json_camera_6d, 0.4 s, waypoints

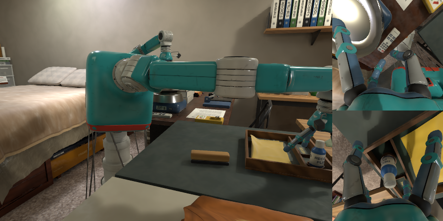R 440 125 592, -3 97 26, 6 -25 97, 126, tips 0 -71 124, 92 0 112, 0 70 125, -90 0 114. L -3 -225 1253, 0 97 23, 92 9 -39, 18, tips 0 16 123, 94 0 110, 0 -16 123, -93 0 111. Base. Camera 1095, 0 -97 -23
{"right": {"position": [0.440, 0.125, 0.592], "rotation": [-0.998, -0.043, 0.049, 0.058, -0.254, 0.965], "gripper": 0.126, "thumb": [0.000, -0.071, 0.124], "index": [0.092, 0.000, 0.112], "middle": [0.000, 0.070, 0.125], "ring": [-0.090, 0.000, 0.114]}, "left": {"position": [-0.003, -0.225, 1.253], "rotation": [0.399, -0.210, 0.893, 0.917, 0.093, -0.388], "gripper": 0.018, "thumb": [0.000, 0.016, 0.123], "index": [0.094, 0.000, 0.110], "middle": [0.000, -0.016, 0.123], "ring": [-0.093, 0.000, 0.111]}, "base": [0.000, 0.000, 0.000]}

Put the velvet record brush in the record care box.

{"right": {"position": [0.439, 0.122, 0.592], "rotation": [-0.998, -0.043, 0.049, 0.058, -0.254, 0.965], "gripper": 0.108, "thumb": [0.000, -0.060, 0.123], "index": [0.096, 0.000, 0.108], "middle": [0.000, 0.061, 0.123], "ring": [-0.096, 0.000, 0.108]}, "left": {"position": [-0.003, -0.225, 1.253], "rotation": [0.399, -0.210, 0.893, 0.917, 0.093, -0.388], "gripper": 0.019, "thumb": [0.000, 0.016, 0.123], "index": [0.097, 0.000, 0.108], "middle": [0.000, -0.016, 0.123], "ring": [-0.096, 0.000, 0.108]}, "base": [0.000, 0.000, 0.001]}
